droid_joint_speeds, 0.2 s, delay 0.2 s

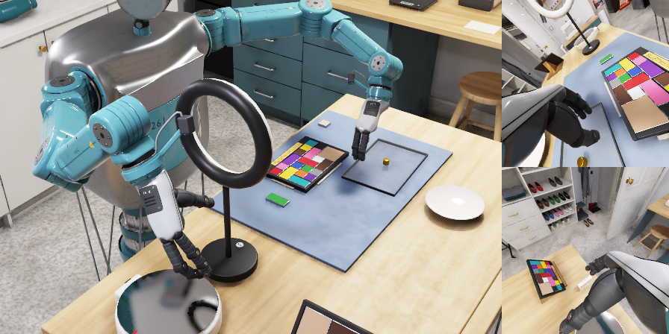R joints 102 43 -39 52 57 -102 71, 631 -432 329, 25 61 -75, 50 -75 -44, 96, tips 15 -12 123, 21 106 124, 4 106 125. L joints 101 57 -103 80 127 -61 -63, 532 295 66, -3 -1 -100, -28 96 0, 33, tips 15 -23 125, 24 -71 126, 6 -71 125. Torso joints 284. Base. Camera 1172 -1025 1010, -50 66 -57, 80 60 -1

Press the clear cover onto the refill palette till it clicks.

[0.00, 0.00, 0.00, -0.01, 0.00, 0.00, 0.00, 0.00, 0.000, 0.000, 0.000, 0.000, 0.000, 0.000, 0.000, 0.000, 0.000, -0.10, -0.14, 0.09, -0.45, 0.05, -0.07, -0.18, 0.70, 0.000, 0.004, 0.004, 0.000, -0.005, 0.004, 0.000, -0.010, 0.005, 0.000, 0.000, 0.000, 0.00]
